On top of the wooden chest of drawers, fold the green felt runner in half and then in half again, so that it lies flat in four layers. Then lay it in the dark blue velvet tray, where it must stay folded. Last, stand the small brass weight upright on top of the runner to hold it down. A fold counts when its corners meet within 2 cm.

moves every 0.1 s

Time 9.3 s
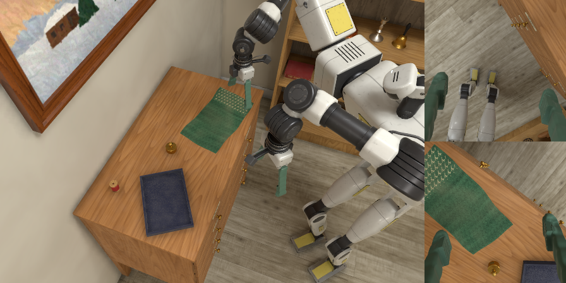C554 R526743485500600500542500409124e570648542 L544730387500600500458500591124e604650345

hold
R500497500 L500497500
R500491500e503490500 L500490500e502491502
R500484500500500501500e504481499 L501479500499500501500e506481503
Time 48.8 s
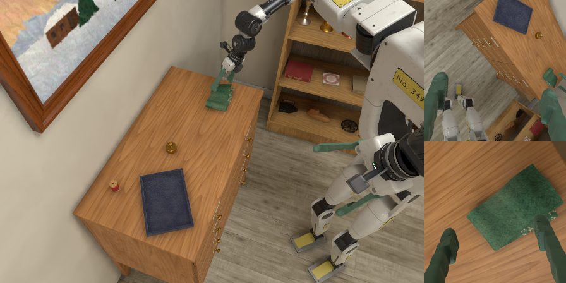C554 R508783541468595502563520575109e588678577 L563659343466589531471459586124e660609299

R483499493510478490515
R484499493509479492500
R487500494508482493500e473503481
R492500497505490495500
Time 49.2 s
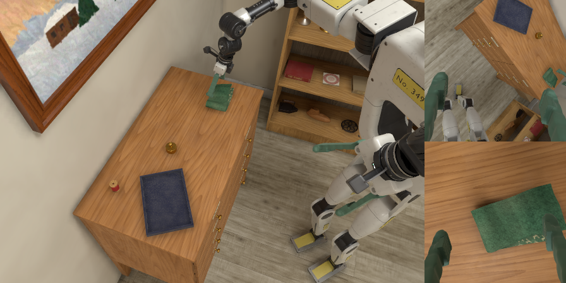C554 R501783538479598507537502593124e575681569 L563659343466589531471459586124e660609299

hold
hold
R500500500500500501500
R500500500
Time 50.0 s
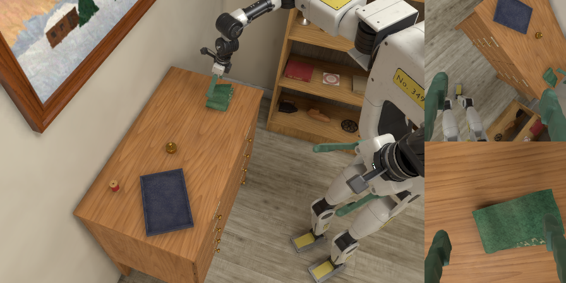C554 R500782538480598508534500594124e573681568 L563660343466589531470459586124e659609299

R500499500e501507503 L497514499501500499500e494513492
Re501510504 L498518499e493518489
Re502510505 L499512500e496517490
Re500514503 L501519499e493521489
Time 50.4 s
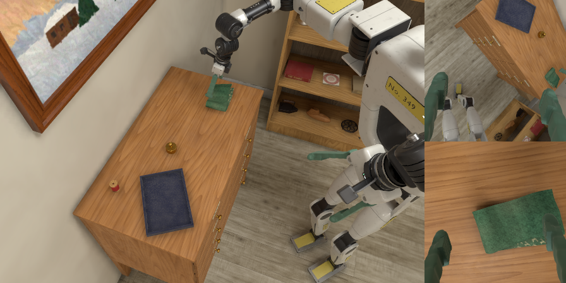C554 R500783538480598508534500594124e573685569 L561668342467589531470459586124e656616294

Re501514503 L502516501e495521490
R500499500e501515503 L502516501e496521492
R500501500e500518502 L501518501e495522494
Re500517501 L501514501e497519495
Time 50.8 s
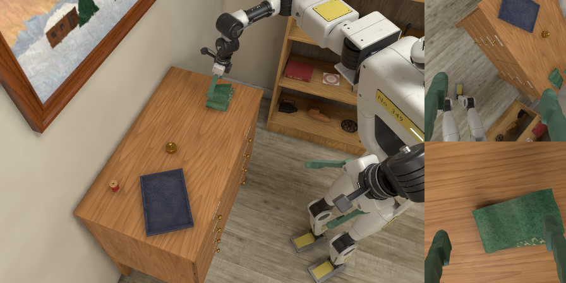C554 R501783538480598508534500594124e574692571 L562676342467589531470459586124e654626290

R499500500e500514501 L502511501e498515496
Re499510500 L502508500499500501500e499512498
R501502500 L501505500e499508499
L501502501
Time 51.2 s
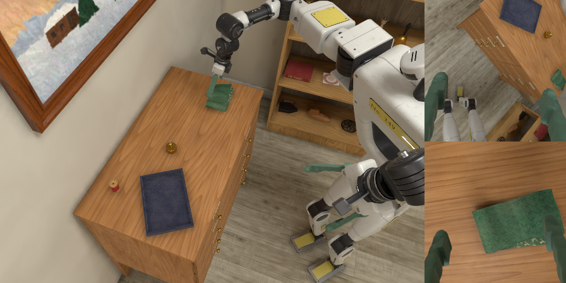C554 R500782538480598507534500594124e574697571 L563679343466589531470459586124e654632289

L500500501
hold
hold
L500501500
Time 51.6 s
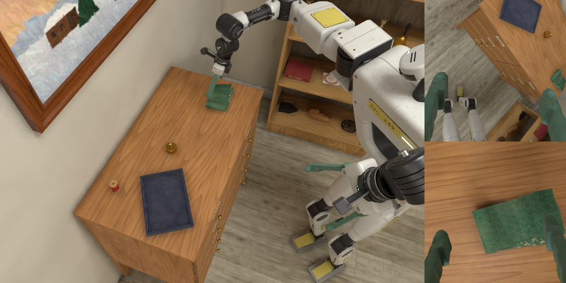C554 R500783538480598507534500594124e574697571 L563679343466589531470459586124e654632289

R500500500500500500480
R502505498501499499500
R505514494501497499461
R507519491502495499500
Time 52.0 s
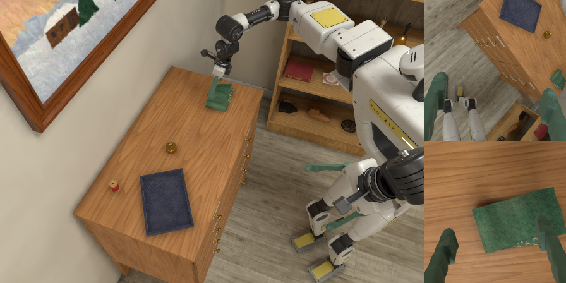C554 R501785537481598508532499595099e573697570 L563679343466589531470459586124e654632289

R507520491502495500464
R507520491502495500500
R507519491501495499479
R507519492501496499500
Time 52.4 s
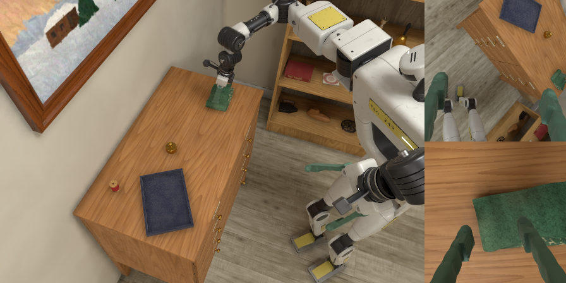C554 R505794533481598509525495597055e572699570 L563679343466589531470459586124e654632289

R505518494501496499500
R503517496
R502515499
R501514500
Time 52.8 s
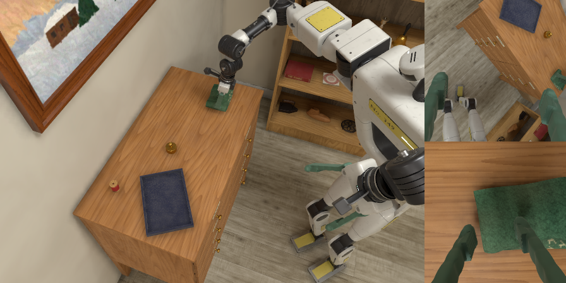C554 R506802531482598510521494598052e570701569 L563679343466589531470459586124e654632289

R500513500
R500514499
R500514499500500501491
R500510501
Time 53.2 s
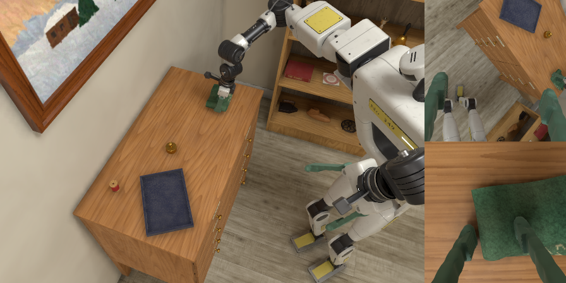C554 R506808531481598510522494597052e569702568 L563679343466589531470459586124e654632289

R501504504501500500482
R502501506
R501502505501500500490
R501501505502500499500
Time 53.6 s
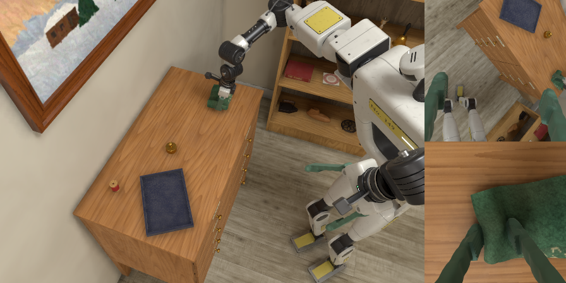C554 R507809533481598511522493597028e570702568 L563679343466589531470459586124e654632289

R501501505502500499490
R501502505502500500500
R501502505503500499490
R502502505504500499500
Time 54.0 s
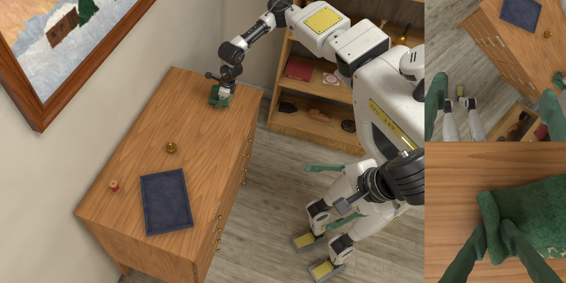C554 R507809535482597515521489597012e569703567 L563679343466589531470459586124e654632289

R502502505505500499494
R501502505508500498494
R501502505511500497500
R500502504509500498500e483505487
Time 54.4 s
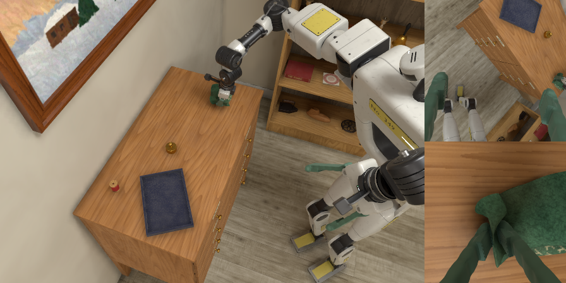C554 R508809537485595526521478595005e564705564 L563679343466589531470459586124e654632289

R499502502505500499500
hold
R500502502500500500490
hold
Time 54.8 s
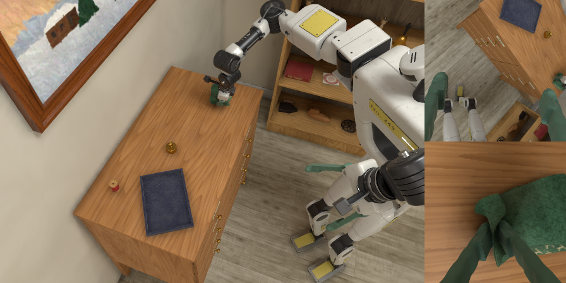C554 R508809537486595529521474594004e562705562 L563679343466589531470459586124e654632289

R500502501
hold
hold
R500501500499500500500
R500495497490500502500
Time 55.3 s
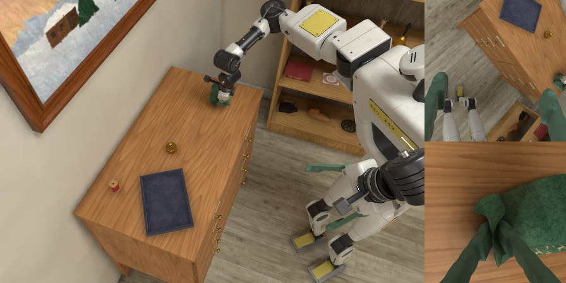C554 R508809537486595529521474594004e562705562 L563679343466589531470459586124e654632289

R498488492481500505500
R495485484481500505500
R493487476487500503500
R489491468494501502500
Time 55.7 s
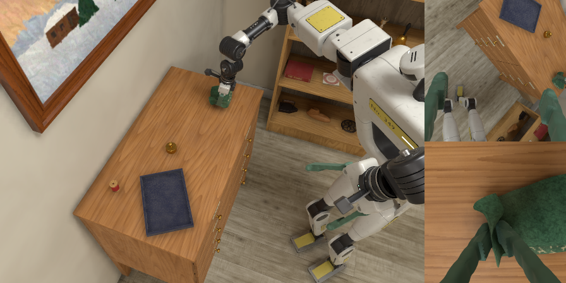C554 R506804531481598506522498598004e571701569 L563679343466589531470459586124e654632289

R485494461498502501500
R484495460
R485494460500502499500
R487494461
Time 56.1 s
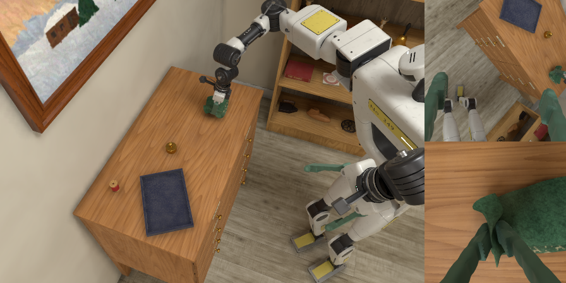C554 R500801513480598505524500597004e560704561 L563679343466589531470459586124e654632289

R487494461500502500500e471506473
R486495460500502501500e472499473
R486496459499502501500e473494472
R486496460499503501500e474490471
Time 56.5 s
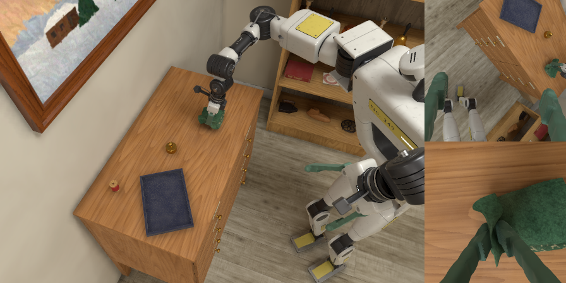C554 R494799496480598505527501596004e548705549 L563679343466589531470459586124e654632289

R486496460498503502500e476486470
R487497460498502502500e478487470
R487496460498502502500e480492469
R486497460498503502500e481493468
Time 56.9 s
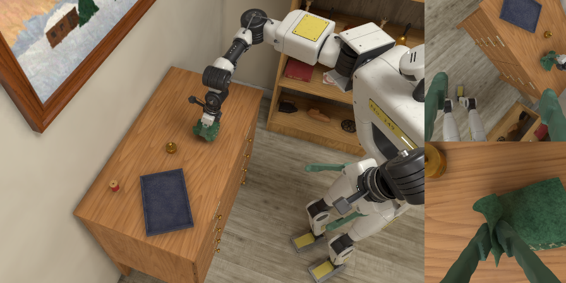C554 R488797478478597504531503595004e538700535 L563679343466589531470459586124e654632289

R485497460498503502500e482492466
R486498460498503502500e484496466
R486496460498503502500
R485497463498503503500
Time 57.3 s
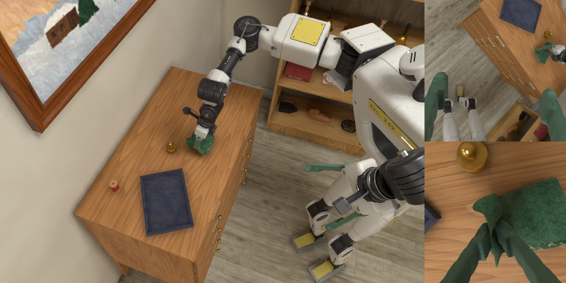C554 R482796460476597502535507593004e531698519 L563679343466589531470459586124e654632289

R483498467498503503500
R482499471498505503500
R482499473498506504500
R481499474498506504500
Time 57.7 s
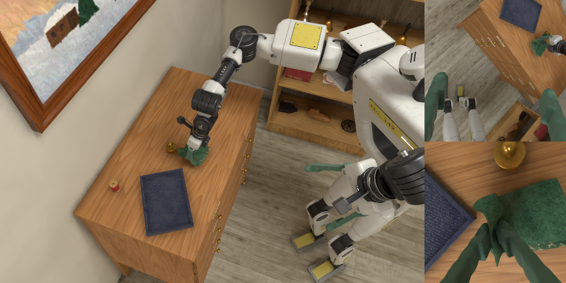C554 R474795446472596501541511590004e527699506 L563679343466589531470459586124e654632289

R480499475497506504500
R480499475497506504500
R480500475498505504500
R482500478498505504500
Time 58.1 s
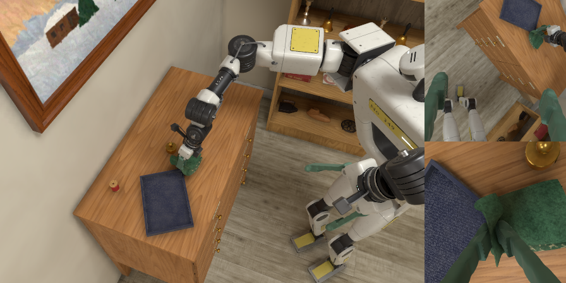C554 R466795435467594501548516586004e525700494 L563679343466589531470459586124e654632289

R485499482498505503500
R491499490
hold
R500500500500500501500
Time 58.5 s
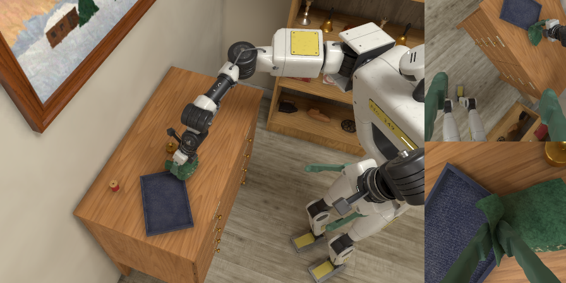C554 R462795430465594501551519584004e525701488 L563679343466589531470459586124e654632289

hold
hold
R496501494499499501500
R489502486499496502500e500499490
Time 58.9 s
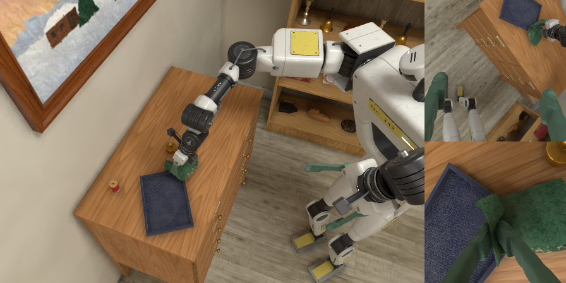C554 R461795429464593500551520584004e525701488 L563679343466589531470459586124e654632289

R484502480498494503500e499499484
R482501478498494504500
R482501477498494504500
R483502477498493504500
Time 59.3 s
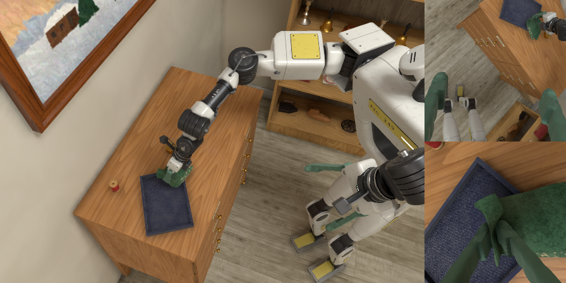C554 R454796420460592494542524588004e525702480 L563679343466589531470459586124e654632289

R486503476498491504500
R490504474499488504500
R496504473500485504500
R501505474501483503500
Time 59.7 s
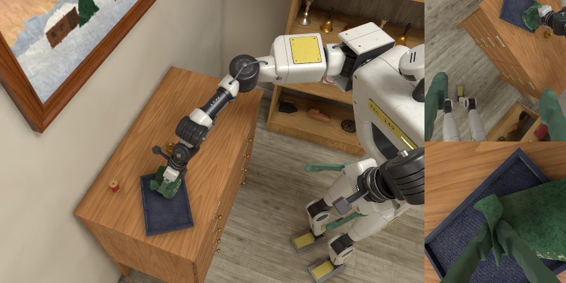C554 R449798409457589486524526593004e526704474 L563679343466589531470459586124e654632289

R505506475502482502500
R506507477502483502500
R507507479502485501500
R506507481502489500500
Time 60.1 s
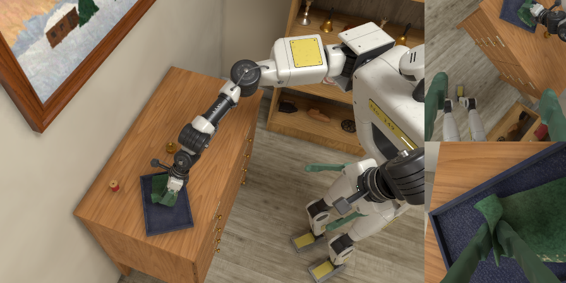C554 R452800398460589479499523597004e527705469 L563679343466589531470459586124e654632289

R505506483502491500500
R505507484503491501500
R505507484502491501500
R505508485502491500500
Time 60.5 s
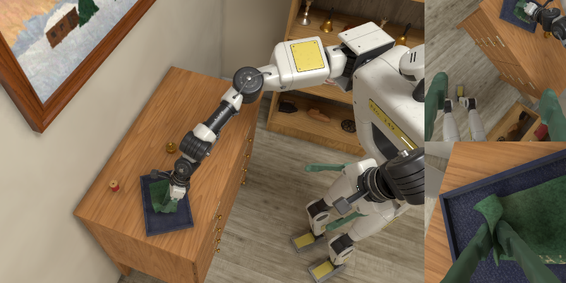C554 R454803391462590476486520597004e529707462 L563679343466589531470459586124e654632289

R504507488502493500500
hold
hold
hold
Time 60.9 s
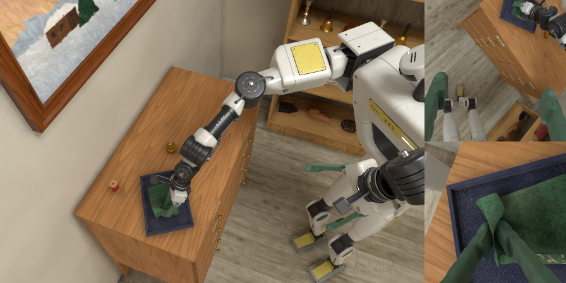C554 R455804388464590476480518596004e530708458 L563679343466589531470459586124e654632289

hold
R501501496499500500516
R502500492500500500536
R502499490
R501498490500501500540
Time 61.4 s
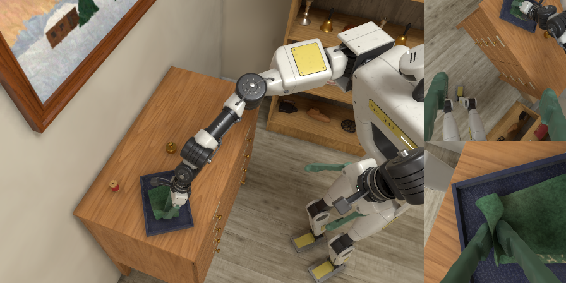C554 R456804385464590476480518596004e531708455 L563679343466589531470459586124e654632289

R501497491499501500540
R501493493499500500540
R500484497500500500540
R499476500500500500540
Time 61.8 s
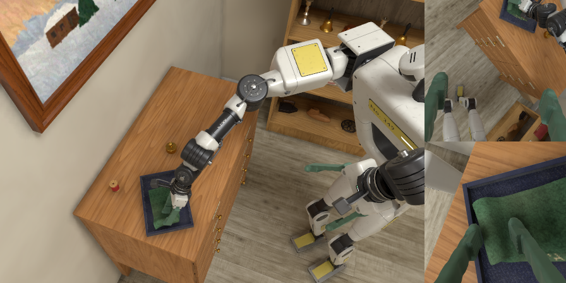C554 R456800382464590476480518596044e532706453 L563679343466589531470459586124e654632289

R498473507502500500530
R496474515503500500536
R492477527505500500500
R490481536508500500529
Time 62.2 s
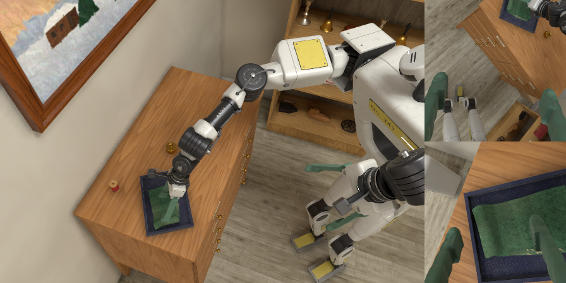C554 R454789389463591480480514597095e529698458 L563679343466589531470459586124e654632289

R489482538509500499500
R490483536508500499521
R492485530507500500500
R494490522505500500500
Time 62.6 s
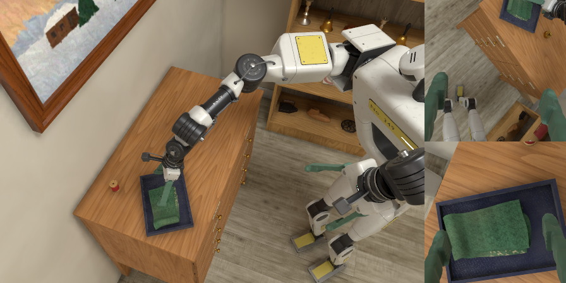C554 R450782404464593490480502598124e529692462 L563679343466589531470459586124e654632289

R497494511503500500500
hold
hold
hold
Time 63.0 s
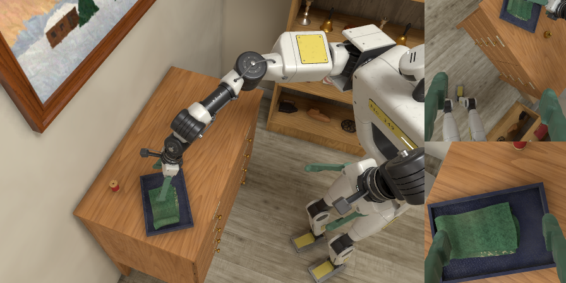C554 R449780407464593493480500598124e529691462 L563679343466589531470459586124e654632289

hold
R502502502494508500491e496497513
R505504504489516500482
R506504506487519500500
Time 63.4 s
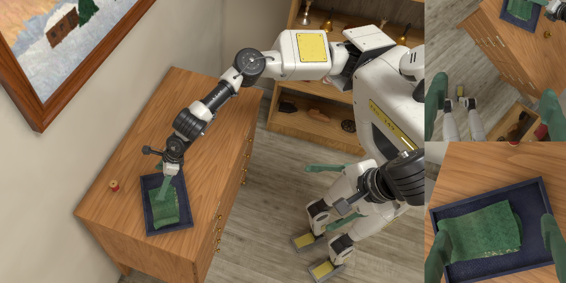C554 R450781408462592490492508599115e527690468 L563679343466589531470459586124e654632289

R506503505486520499482
R506503505486520499500
R506504504487519500489
R506504504487519500500
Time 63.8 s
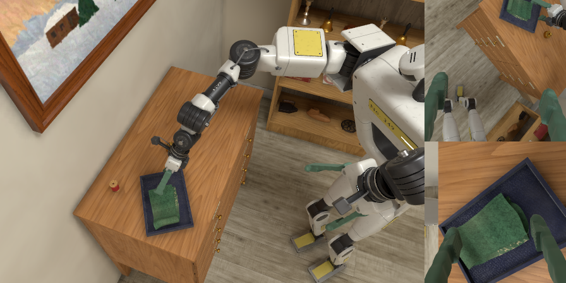C554 R453782410459589483522528594089e525694481 L563679343466589531470459586124e654632289

R506505504486520500489
R505505504486520500500
R505505504487519499488
R504505503487519499500
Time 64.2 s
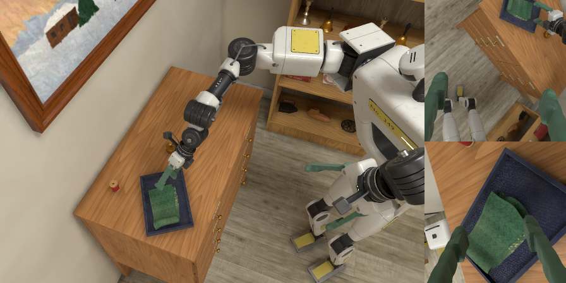C554 R455784412453586478548545575071e525700491 L563679343466589531470459586124e654632289

R505508504487520500484
R507514505486520500500
R507519505486519500484
R506521505488518500500
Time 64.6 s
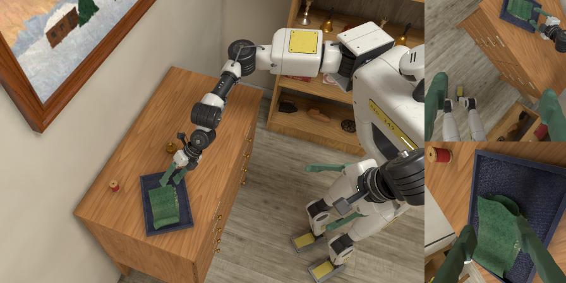C554 R458790414447581476567558547047e527708499 L563679343466589531470459586124e654632289

R505519503490515500500e503515508
R503512502494509500500
hold
hold
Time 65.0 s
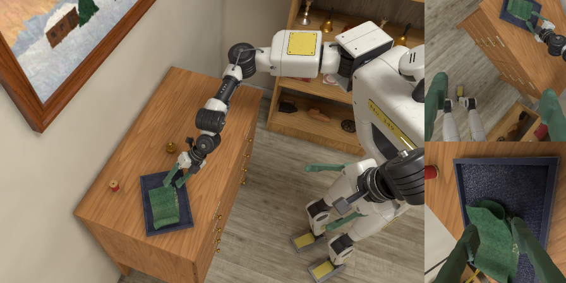C554 R459795415443579477573561530044e527712501 L563679343466589531470459586124e654632289

hold
R497505497
R493510493
R493511493
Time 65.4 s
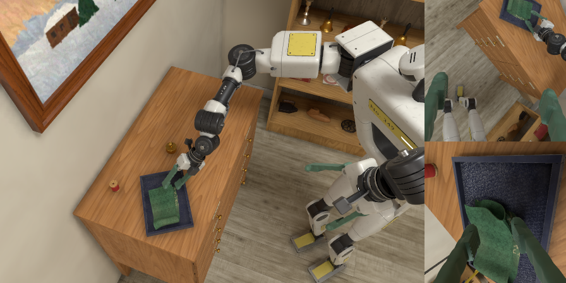C554 R458797414444579477573561530044e527713499 L563679343466589531470459586124e654632289

R494510496
R494509498
R494508498499500500491
R498505499
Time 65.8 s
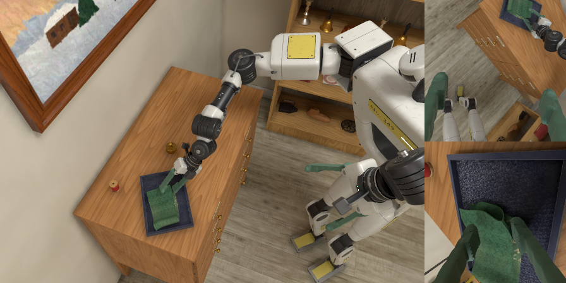C554 R455802412444579476573561530044e527716496 L563679343466589531470459586124e654632289

R502504500500500501482
R504503502
R505503502500500500487
R504503502
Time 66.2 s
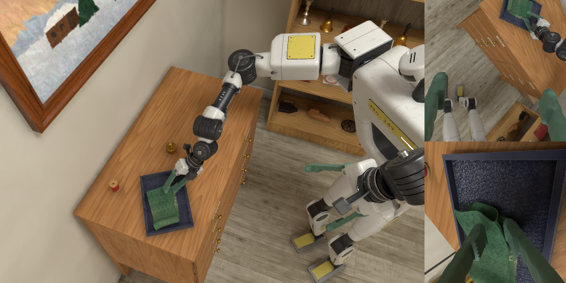C554 R456803412443579476573561530019e528717497 L563679343466589531470459586124e654632289

R503504502500500500490
R503503501
R503503501500500500490
R504503501
